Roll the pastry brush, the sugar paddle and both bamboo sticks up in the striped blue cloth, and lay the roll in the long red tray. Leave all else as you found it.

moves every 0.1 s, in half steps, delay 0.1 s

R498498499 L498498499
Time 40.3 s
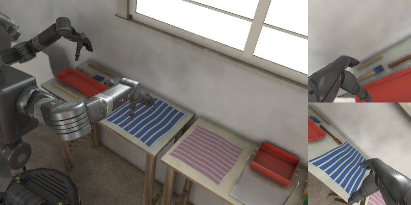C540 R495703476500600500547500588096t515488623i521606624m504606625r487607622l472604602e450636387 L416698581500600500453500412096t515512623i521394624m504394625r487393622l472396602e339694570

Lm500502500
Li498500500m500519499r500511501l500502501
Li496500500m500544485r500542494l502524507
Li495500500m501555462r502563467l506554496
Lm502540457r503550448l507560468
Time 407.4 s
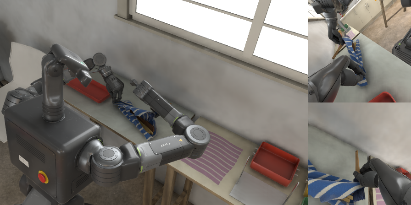C540 R517723493497600499580503561000t533556618i517561625m504535615r490543556l478542551e548683416 L463733528506600496425507565000t513456624i525450626m507446627r490458556l478458551e378710518

R505496498502510501500 L491500495
R505496498502510501500 L493500496
R505496498503510499500 L492500498
R504498497502508501500 L492500498
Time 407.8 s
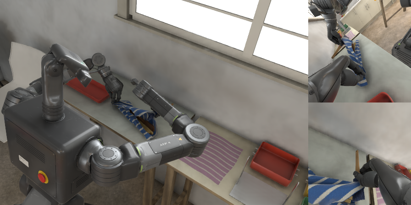C540 R517723493496600501583503555000t533556618i517560625m504535615r490543556l478542551e547683417 L462733528506600496425507565000t513456624i525450626m507446627r490457556l478458551e377710518

R505498496502508501500 L490500497
R505496496502510501500
R506496497503510499500 L492498498
R506496497501510498500 L492498498
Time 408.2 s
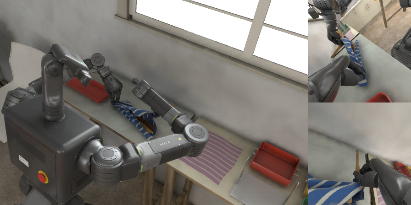C540 R517723493496600502586502551000t533556618i517560625m504535615r490543556l478542551e547683418 L461733527506600496425507565000t513456624i525450626m507446627r490458556l478458551e376710517

R506498497500510500500 L490498497
R506498497502510501500 L490500497
R507496499502510501500 L489500499
R507496499503508499500 L492498498
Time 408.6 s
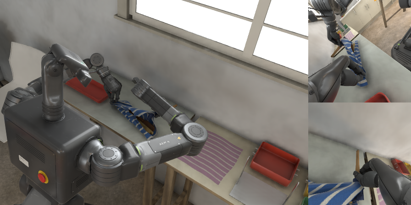C540 R518724493496600503589502545000t534556618i517559625m504535615r490543556l478542551e546684419 L460733527506600496425507565000t513456624i525450626m507446627r490457556l478458551e375710517

R505496498502508501500e501490503 L492498498
R506498497502510501500e502484501 L491500495
R506496497502510501500e501482503 L491500495
R506496497501510498500e499484502 L491498495
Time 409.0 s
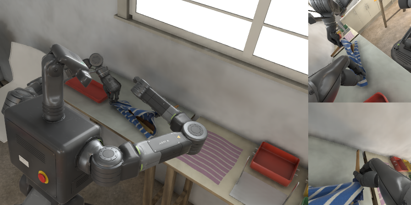C540 R518724494496600504592502539000t534556618i517559625m504535615r490543556l478542551e546683420 L459732526506600496425507565000t513456624i525450626m507446627r490457556l478458551e374711517

R506496497501510498500e499484502 L490500497
R508496498503510499500e499482502 L490500497
R508498498502510501500e502484501 L490502497
R508498498502510501500e501484503 L490500497
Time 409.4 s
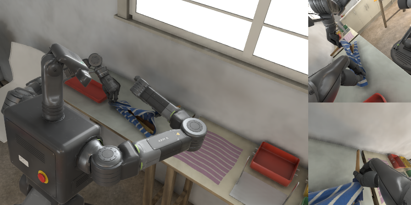C540 R519724494497600505594501533000t534556618i517559625m504535615r490543556l478542551e545679421 L458732525506600496425507565000t513456624i525450626m507446627r490457556l478458551e373710517

R507496499502510501500e499484502 L490500497
R506496497500508500500e499482502 L490498497
R506494497500510500500e499482502 L491498495
R506496497501510498500e499486502 L491500495
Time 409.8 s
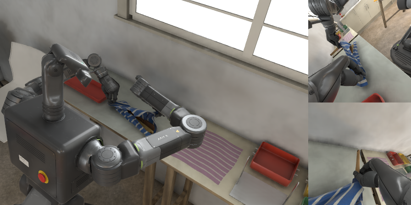C540 R519724495497600506596501528000t534556618i517558624m504535615r490543556l478542551e545676422 L457732525506600496425507565000t513456624i525450626m507446627r490457556l478458551e372710517

R508496498503510499500e499492502 L490498497
R509498496503510499500e500496500
R509498496502510501500e499494502 L490498497
R508496498502510501500e499486502 L490498497
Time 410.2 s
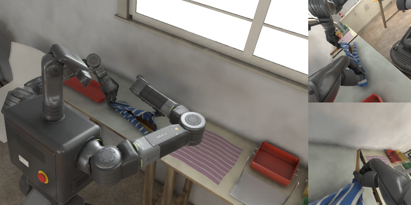C540 R519724495498600507598501522000t534556618i518558624m504534615r490543556l478542551e544675423 L456732524506600496425507565000t513456624i525450626m507446627r490457556l478458551e371711517

R508496498500510500500e498484504 L489500499
R509496496500510500500e498484504 L489500499501500503500
R511496497503510499500e497484501 L489500499
R509496496503510499500e497484501 L490500497
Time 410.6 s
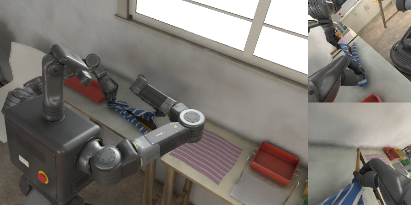C540 R520724495498600508599501515000t534556618i518558624m504534615r490543556l478542551e543672424 L456732523506600496425507565000t513456624i525450626m507446627r490457556l478458551e370711517

R509496496503510499500e497482501 L490500497
R499498497500498500500e500504500 L499498497500500500500
hold
hold
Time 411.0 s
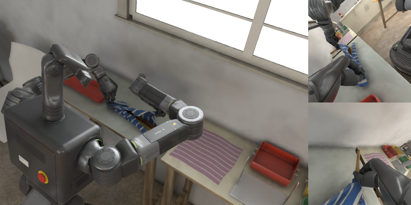C540 R520724495498600510599500512000t534556618i518557624m504534615r490543556l478542551e543670425 L455731523506600496425507565000t513456624i525450626m507446627r490458556l478458551e369711516

hold
hold
hold
hold
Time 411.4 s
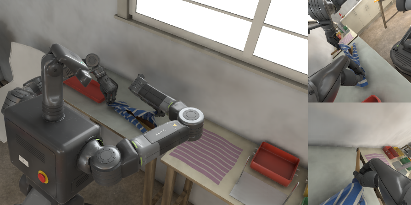C540 R519724495498600509599501514000t534556618i518557624m504534615r490543556l478542551e543671425 L456731523506600496425508565000t513456624i525450626m507446627r490457556l478458551e370710516

hold
hold
hold
hold
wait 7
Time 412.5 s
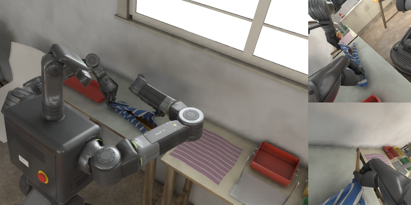C540 R519724495498600509599501514000t534557617i518557624m504534615r490543556l478542551e543671425 L456731523506600496425508565000t513456624i525450626m507446627r490458556l478458551e370710516

Rt488522486m501503502
hold
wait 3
R506496497500502500500
hold
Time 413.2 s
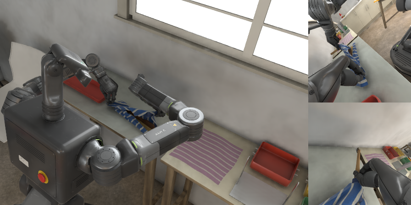C540 R519724495498600509599501514000t534557617i517557624m505537616r490543556l478542551e543671425 L456731523506600496425508565000t513456624i525450626m507446627r490457556l478458551e370710516

R506496497500504500500 L494500499
R505496496500506500500e500492500 L492500498
R506498497500508500500e499486502 L490500497
R506496497502510501500e497482501 L491498495501500503500
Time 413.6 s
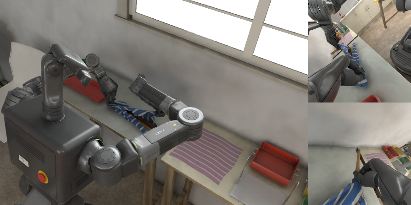C540 R519724495498600509599501512000t534557617i517557624m505537616r490543556l478542551e542670425 L455731523506600496425508565000t513456624i525450626m507446627r490457556l478458551e369710516

R509498496501510503500e497486501 L488498496
R508494498502510501500 L488498496
R509498496500510500500 L487502495
R508496498500510500500e498494504 L488500496
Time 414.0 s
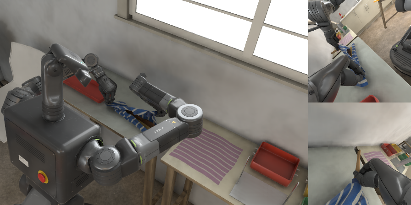C540 R520725496498599510600502506000t534557617i517556624m505537616r490543556l478542551e542668426 L454731522506600496425507565000t513456624i525450626m507446627r490457556l478458551e368710516

R509496496499510502500e496486503 L488500496
R509496496499510502500e496482503 L488500496
R509494496500510500500e496484503 L486498497
R509496496500510500500 L486500497
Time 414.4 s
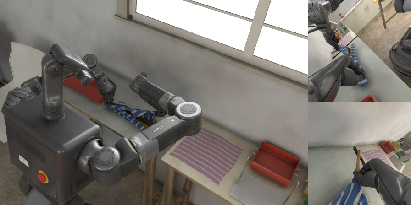C540 R520724496497599510600503500000t534557617i517556624m505537616r490543556l478542551e541666427 L453731521506600496425507565000t513456624i525450626m507446627r490457556l478458551e367710516

R511494497500510500500 L488498498
R512494495500512500500 L488500498
R512496495502512501500 L486500497
R512496495502512501500e498494499 L485500499
